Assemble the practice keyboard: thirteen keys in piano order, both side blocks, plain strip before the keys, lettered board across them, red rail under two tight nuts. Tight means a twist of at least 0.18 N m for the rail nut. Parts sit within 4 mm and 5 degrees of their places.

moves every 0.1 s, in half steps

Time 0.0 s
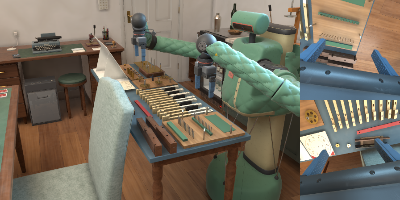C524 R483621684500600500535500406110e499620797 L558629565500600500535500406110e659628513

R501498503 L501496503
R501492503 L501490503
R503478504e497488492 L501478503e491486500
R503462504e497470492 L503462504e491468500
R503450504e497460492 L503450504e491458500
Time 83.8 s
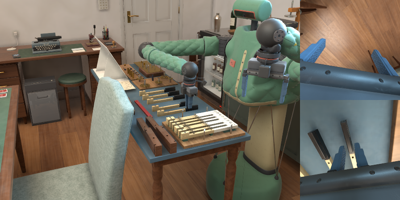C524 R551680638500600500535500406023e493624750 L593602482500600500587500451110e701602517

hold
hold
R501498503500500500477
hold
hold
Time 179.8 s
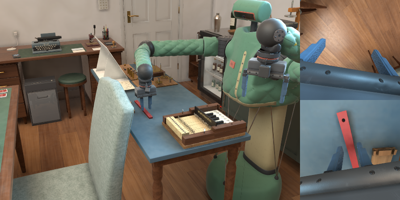C524 R491680632500600500407500463033e493624759 L593602482500600500587500451110e701602517

R501524503
R501518503
R501512503
hold
hold
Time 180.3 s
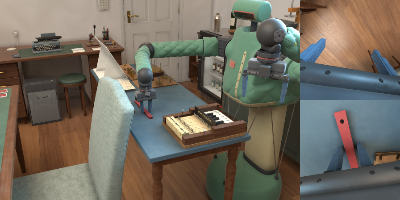C524 R491685632500600500407500463033e493626759 L593602482500600500587500451110e701602517

R504498502500500500467
hold
hold
hold
R501496503
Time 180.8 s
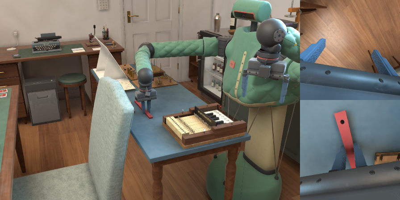C524 R491685632500600500407500463019e493626758 L593602482500600500587500451110e701602517

hold
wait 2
R501484503
R502466501
R507438495
R515418488
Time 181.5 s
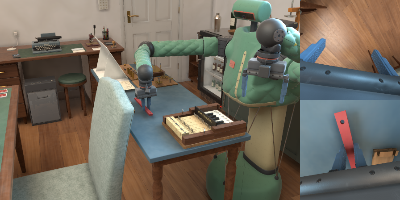C524 R492678631500600500407500463019e493623758 L593602482500600500587500451110e701602517

R530410473
R544418457
R558438440
R567464431
R574482425
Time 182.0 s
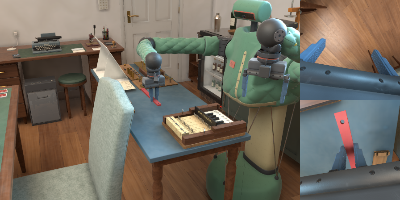C524 R504660617500600501407500463019e494614743 L593602482500600500587500451110e701602517

R578490423499500497500
R577496425
R574498425
R577496425500502500500
R575496424
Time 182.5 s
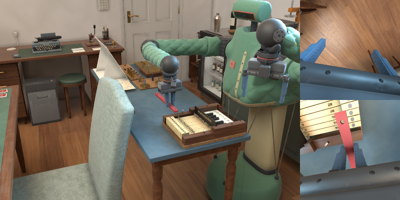C524 R524659595502600501407502464019e499613719 L593602482500600500587500451110e701602517

R578498423
R575498424498500499500
R577498425499500497500
R577500425
R572506429
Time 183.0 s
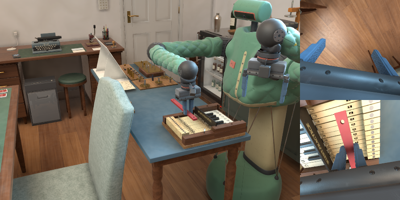C524 R543660576503600501407503464019e510613695 L593602482500600500587500451110e701602517

R560510441
R536516465
R516518486
R504512500
hold
